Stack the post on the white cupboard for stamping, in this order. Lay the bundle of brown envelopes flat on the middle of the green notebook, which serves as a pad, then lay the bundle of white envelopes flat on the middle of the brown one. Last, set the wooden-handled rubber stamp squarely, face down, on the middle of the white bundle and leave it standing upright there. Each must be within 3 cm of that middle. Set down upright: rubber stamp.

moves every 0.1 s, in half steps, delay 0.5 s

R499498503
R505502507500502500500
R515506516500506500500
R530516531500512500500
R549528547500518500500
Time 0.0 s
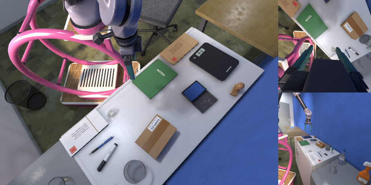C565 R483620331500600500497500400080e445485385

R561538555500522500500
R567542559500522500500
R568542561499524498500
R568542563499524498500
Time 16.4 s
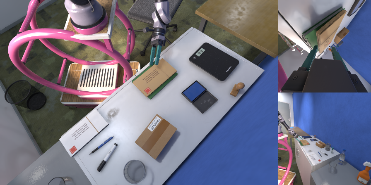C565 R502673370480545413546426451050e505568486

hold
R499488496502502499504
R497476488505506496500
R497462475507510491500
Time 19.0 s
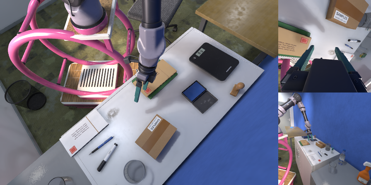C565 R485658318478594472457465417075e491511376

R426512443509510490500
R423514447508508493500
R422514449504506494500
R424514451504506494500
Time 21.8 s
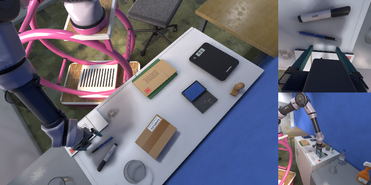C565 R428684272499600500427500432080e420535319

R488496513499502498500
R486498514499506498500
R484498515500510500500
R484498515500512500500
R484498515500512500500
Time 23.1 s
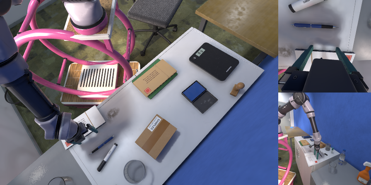C565 R421684278500600500417500444080e417533321

hold
R500488500
R500478500
R497464499501502497500
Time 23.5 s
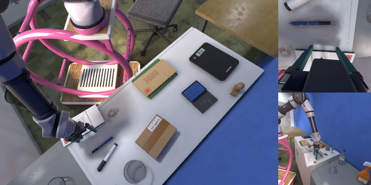C565 R419684279500600500415500448080e417532321

R495454498501502493497
R485456500503504486500
R475466508505506481493
R468474511507508474500
R465478514507508469490
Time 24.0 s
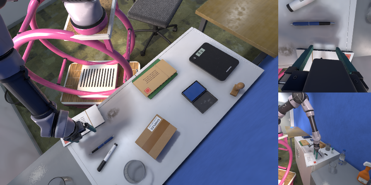C565 R420681279500600500415500448080e417530322

R458480514508510467500
R457482515508510467486
R457484517508510467500
R459484516508510467497
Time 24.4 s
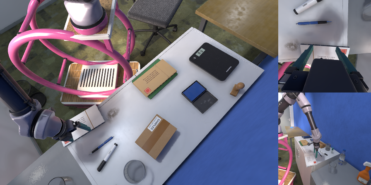C565 R416673279512599503413512451080e405526327

R457488517508510467500
R455492518507510465497
R454496519507510465500
R452498519508510467497e420566536
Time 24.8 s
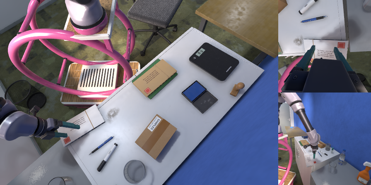C565 R407669282535593507416535459066e380530334

R452500519508510467500
R454502519508510467500
R454502519508510467500
R452502519508510467495
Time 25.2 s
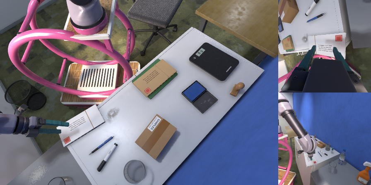C565 R398667285558581509425558468060e360539341

R455506518508510467500
R463510515506510467500
R471518514506510467500
R480524510508510467500
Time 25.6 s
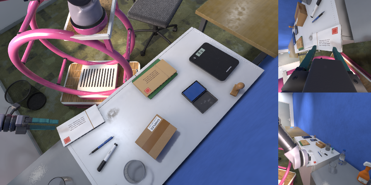C565 R387667289577563509440577478057e344553349

R490530508508510467500
R495534509509510468503
R499534507509510468500
R504532505508508471500
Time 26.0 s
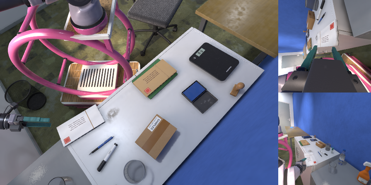C565 R378669292591542505459590486052e335570354

R514526503506508476500
R526520500503506481495
R539514500502504488500
R547510499
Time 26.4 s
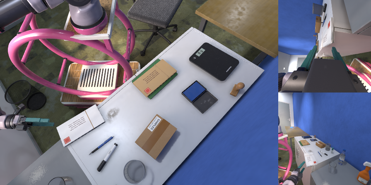C565 R376676294598518500482598495052e331590357

R539504500499500498505
R524500501
R512498502
hold
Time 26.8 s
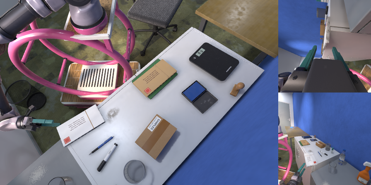C565 R380682294600502495498600499055e332606358

hold
hold
hold
hold
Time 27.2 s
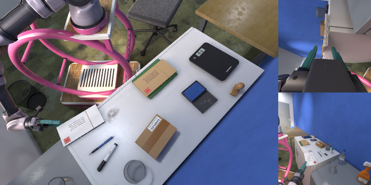C565 R387683294600500495500600499050e333607357

R505498502500500500503
R513498501500500500497
R520498501
R524498501500500500495
R526498500500500500505
R526498500500500500490
R522498500
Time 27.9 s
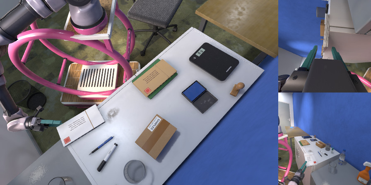C565 R388683294600500495500600499050e334607357

R515498500
hold
hold
hold
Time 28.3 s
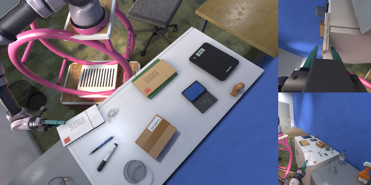C565 R393683294600500495500600500045e334606356

R501498502500500500460
R501498502500500500460
R501498502500500500487
hold
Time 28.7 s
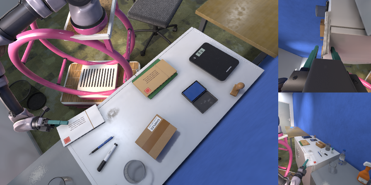C565 R396683293600500495500600500043e334606355

hold
hold
hold
hold
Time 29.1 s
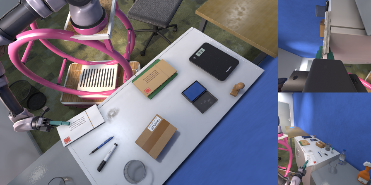C565 R396683293600500495500600500014e334605355

R498490501
R499480503e492488507
R501466504
R507454506
R519452510503498501500
R537456517503496503500
R557462525506492504500
R572468529509490505500
R582472534509490505500
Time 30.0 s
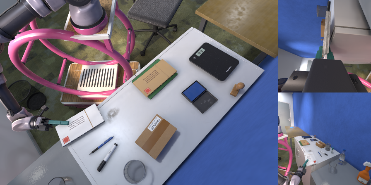C565 R396680294600500495500600500014e333602357

R588472536509490505500
R588472538509490507500
R590472537509490507500
R589474540509490507500e526460473
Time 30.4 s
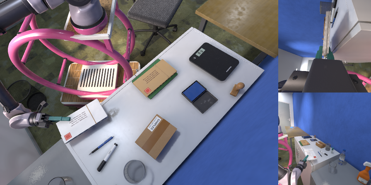C565 R404671297600503498497600503014e332590356

R588476542509492507500
R586482548509494507500
R584486553510496509500
R579488559510500509500
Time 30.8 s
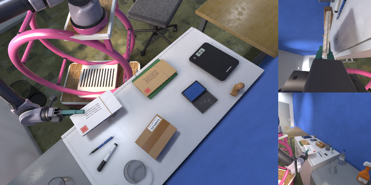C565 R423665304600508506492599509014e337579350

R576490562510502509500
R575494563510500509500
R575494565510500509500
R575494565510502509500
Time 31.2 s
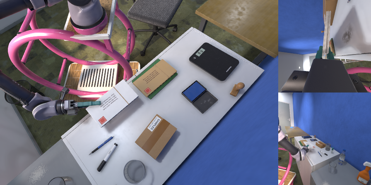C565 R443661313598513512485598516014e343571344

R575494565510502509500
R575494565510502509500
R570496562509502507500
R562502557509500505500
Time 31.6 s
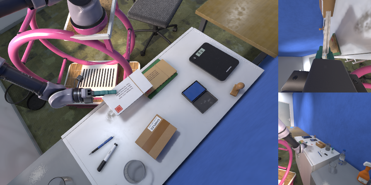C565 R460659326597519513478595524014e348567340

R553508548507500506500
R543516537506500504500
R530520527503500503500
R519518516
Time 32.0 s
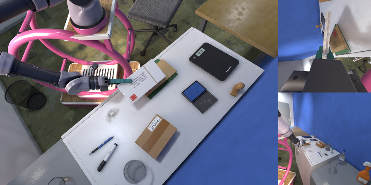C565 R477659340596525514472591531014e350571336

R510510509
R504504505
hold
R499498503502502499500
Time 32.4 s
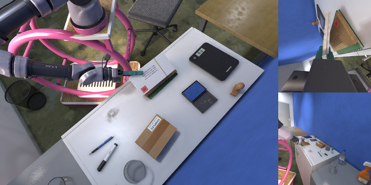C565 R489661350595528515468587536014e350587335

hold
R499496503500500500500
hold
hold
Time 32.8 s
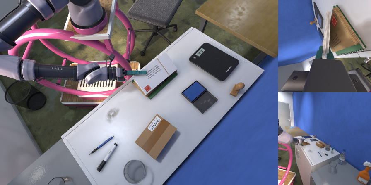C565 R492664353594529515467587537014e349596336

R501500502
R501502502
R499504503
R498506501
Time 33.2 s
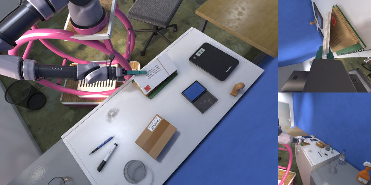C565 R492664353595529515467587538014e349596336

R500506500
R501504502500500500536
hold
hold
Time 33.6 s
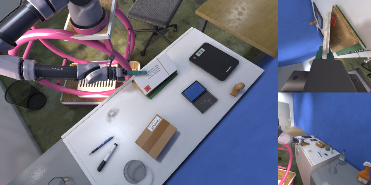C565 R493665353594529515467587538014e349597336

hold
hold
hold
hold
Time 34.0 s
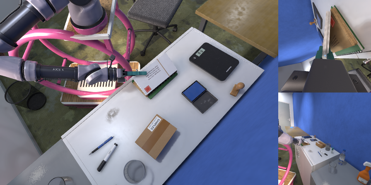C565 R493666353595529515468587537014e349598336

hold
R499500503503500503500
R498504501507500508500
R498508501513500512500
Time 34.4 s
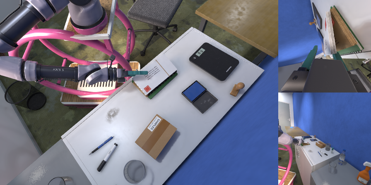C565 R493666353595529515467587538050e349598336

R499510503516500513500
R494510507514500514500
R488506513511500511500
R481502523
R476500527503500501500
R478498526
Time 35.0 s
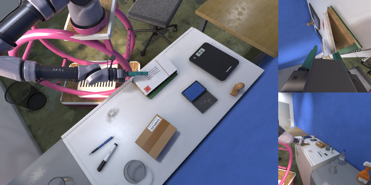C565 R492667352593533517463583542050e352594333

R484496519
hold
R498498505
hold
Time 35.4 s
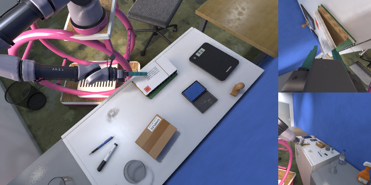C565 R490669355590539519457576549050e354589331

hold
R503488501496498501500
R509476501494496502500
R521462498490492506500
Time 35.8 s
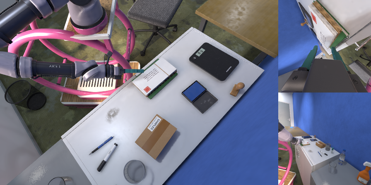C565 R487669359590538520457576550050e351589334

R533454496484486509505
R543458496480484510500
R553470492479482513503
R558478488477480513500
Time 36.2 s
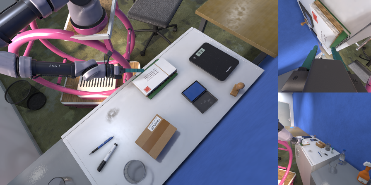C565 R487668359590539520456576548050e351588334

R561484486475480514500
R563486486474480515500
R563486486474480515500e613434453
R563486486475480514500
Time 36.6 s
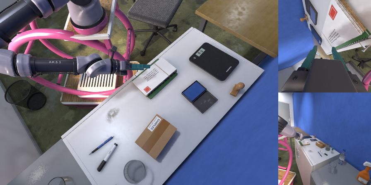C565 R495659357584548524447578534055e355585331

R562486484475480514503e627406477
R565486485475478514500
R565488485475480514504e633406503
R571488483473480513500e620432510
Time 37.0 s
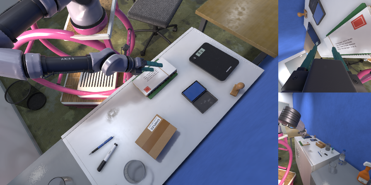C565 R509656354574562526434575510053e374575318

R575488483474480515500
R582490484475480514500e607478509
R585492486475480514500
R588496484475480514500
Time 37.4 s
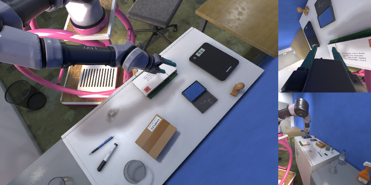C565 R523654350563574525427567485054e403554313

R591496485474478515505
R591496485474478515500
R591494485474480515503e605514525
R591494485475482514500
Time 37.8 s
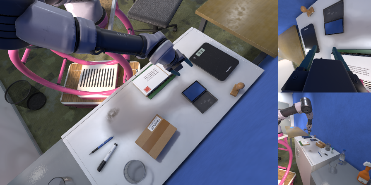C565 R541652346551584518424554462057e428543315

R591496485475480512500
R587500485475480512500
R584504484477482511500
R578512486480486510500
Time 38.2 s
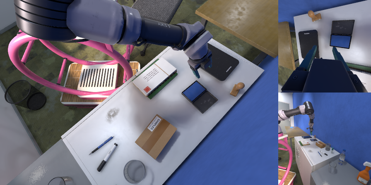C565 R561652343538592509427536441059e452544319

R575520487482488509500
R566526489485490506500
R556530489487492505500
R539522491491494504500
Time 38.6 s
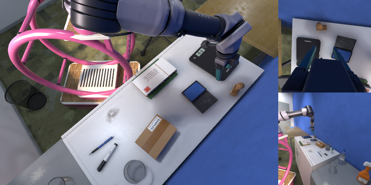C565 R581652339528596497435517426060e474549326

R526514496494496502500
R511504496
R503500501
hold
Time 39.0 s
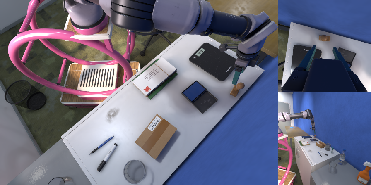C565 R597658336522597488441504419060e491558334

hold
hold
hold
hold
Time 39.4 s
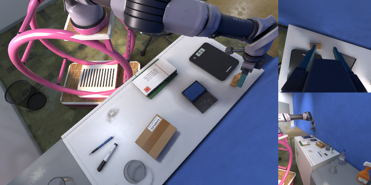C565 R602661335520597486443500418060e498564338

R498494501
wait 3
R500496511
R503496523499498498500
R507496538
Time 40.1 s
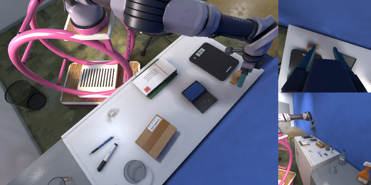C565 R602661335521597486443500418060e498563338

R509496548500498500500e514500514
R509496555
R508496553500498500500
R506494543
R503496529
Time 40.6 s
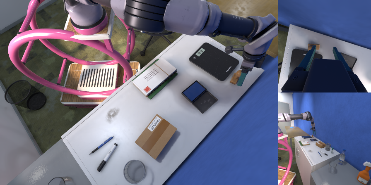C565 R602661337521597486444500417060e499563339

R500496515
hold
hold
R499498503
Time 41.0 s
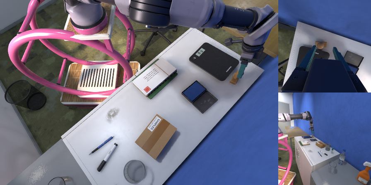C565 R605661348521597486445500417060e502562343

hold
hold
R500506500
R504516499500500500503
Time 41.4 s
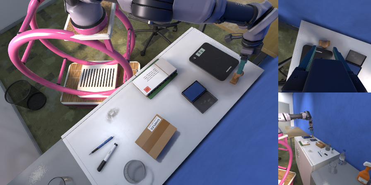C565 R605660351521597486445500416060e503561344

R507532497
R509542494500500500497
R509548494
R509544494
R507534495
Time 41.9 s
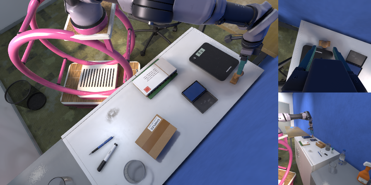C565 R605662351521597486445500416060e503562344

R505520496
R502508499499500498504
hold
hold
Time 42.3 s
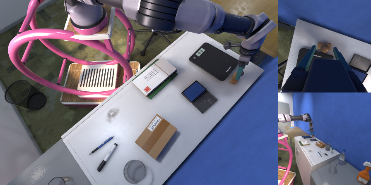C565 R608672350521597486445500416063e506569345

R499498503500500500494
hold
hold
hold
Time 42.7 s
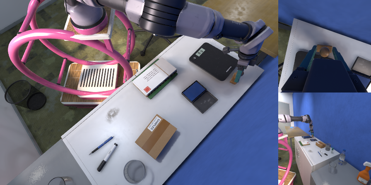C565 R609676349522597486445500416057e508574346

R496496501
hold
R498496501500500500494
hold
R499496503500500500494
hold
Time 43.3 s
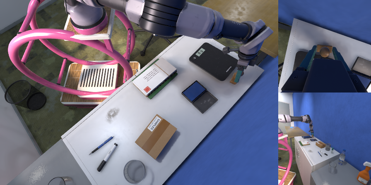C565 R609677349521597486445500416057e508574346

R499496503498500501494
hold
R498496501500500500494
hold
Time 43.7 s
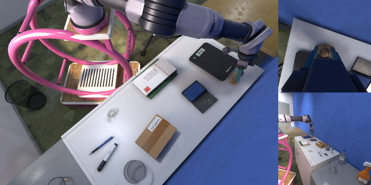C565 R609676349521597486445500416044e507574346

hold
hold
R499496503499500498494
hold
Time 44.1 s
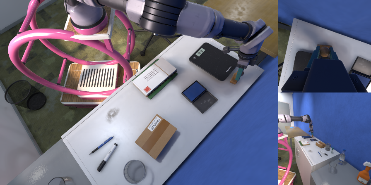C565 R609676349521597486445499416032e508574346

R499488503
R497478503
R496462501
R494448502
R488446503
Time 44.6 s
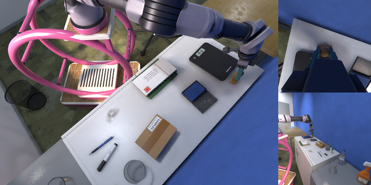C565 R609676349521597486445500416030e508574346

R477448501e479466485
R458458504501502502500
R442466506501504502500
R428474507500506500500
